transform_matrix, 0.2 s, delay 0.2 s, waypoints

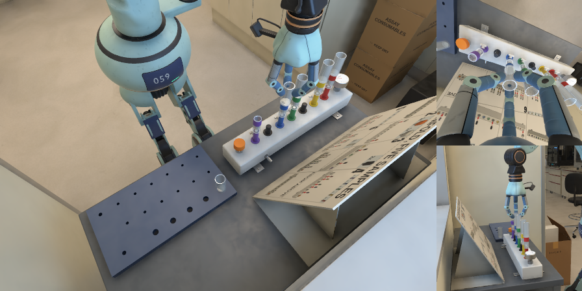R 468 147 175, 1 0 -100, 17 99 1, 18, tips 0 -16 146, 15 9 145, -16 9 146. Base. Camera 746 -203 592, -48 27 -83, 56 83 -5
matrix: -0.986 0.166 0.014 0.468 0.166 0.986 0.004 0.147 -0.013 0.007 -1.000 0.175; gripper: 0.018; thumb: 0.000 -0.016 0.146; index: 0.015 0.009 0.145; middle: -0.016 0.009 0.146
base: 0.000 0.000 0.000

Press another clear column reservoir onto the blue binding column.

matrix: -0.986 0.166 0.012 0.468 0.167 0.986 0.008 0.147 -0.011 0.009 -1.000 0.173; gripper: 0.033; thumb: 0.000 -0.025 0.146; index: 0.023 0.013 0.146; middle: -0.022 0.013 0.146
